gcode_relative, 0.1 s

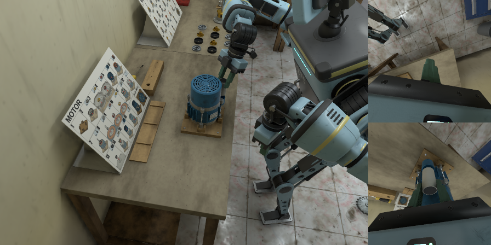R 439 -40 178, 30 17 -94, -49 87 0, 34. L 393 349 232, 0 0 -100, 77 64 0, 0. Base. Camera 685 843 927, -7 -67 -74, -100 9 1

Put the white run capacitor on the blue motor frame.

T1 G91 G1 X1.2 Y0.4 Z-4.1 A0.0 B0.0 C0.0 S0.6
